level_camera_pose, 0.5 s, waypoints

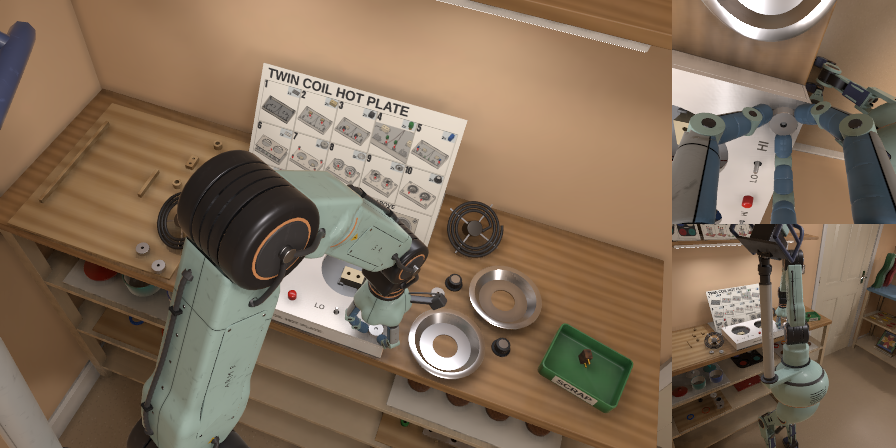R 117 954 481, 0 100 0, -57 0 -82, 25, tips 0 -21 146, 17 10 146, -18 10 147. Base. Camera 1030, 4 80 60, 100 -5 0
R529739370500600500443500418025t500500500i500500500m500500500 B500500500

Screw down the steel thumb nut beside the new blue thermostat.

R529738370500600500524500403034t500496500i504502500m496503500
